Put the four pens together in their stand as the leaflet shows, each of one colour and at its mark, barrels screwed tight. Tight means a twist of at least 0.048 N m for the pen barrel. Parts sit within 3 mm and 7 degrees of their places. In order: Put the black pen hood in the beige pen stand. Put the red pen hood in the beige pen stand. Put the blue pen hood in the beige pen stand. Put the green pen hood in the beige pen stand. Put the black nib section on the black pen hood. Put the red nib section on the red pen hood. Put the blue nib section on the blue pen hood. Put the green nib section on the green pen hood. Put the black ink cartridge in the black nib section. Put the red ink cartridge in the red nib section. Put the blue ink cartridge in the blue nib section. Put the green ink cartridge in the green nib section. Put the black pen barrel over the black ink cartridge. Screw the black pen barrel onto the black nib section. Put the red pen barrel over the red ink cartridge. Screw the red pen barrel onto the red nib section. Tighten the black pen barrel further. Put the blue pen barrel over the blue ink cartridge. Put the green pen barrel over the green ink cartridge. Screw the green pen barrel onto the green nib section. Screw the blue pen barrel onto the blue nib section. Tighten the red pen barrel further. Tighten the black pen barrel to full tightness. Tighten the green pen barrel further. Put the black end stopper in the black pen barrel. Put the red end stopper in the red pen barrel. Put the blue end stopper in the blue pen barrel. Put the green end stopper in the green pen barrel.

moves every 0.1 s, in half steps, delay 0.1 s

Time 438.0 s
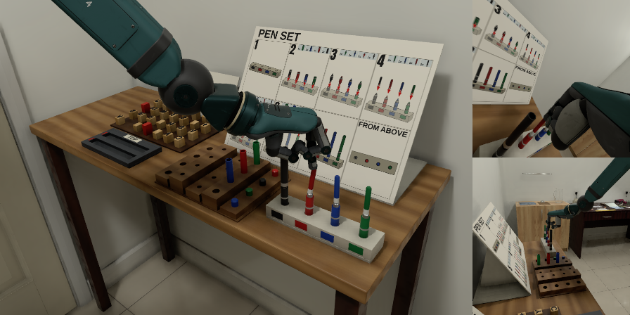C529 R526580391534593510594466500000t521544580i517550625m506543575e420479376

hold
Ri501495498
hold
hold
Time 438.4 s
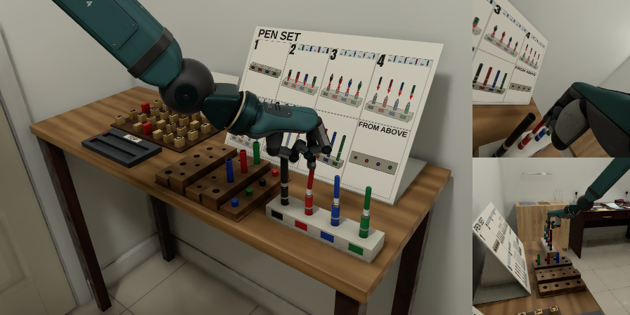C529 R526580391534593510594466500000t521544580i517547624m506543575e420479376

Ri501494498
R497520499i501495498
R496520500
R498520501i500498499
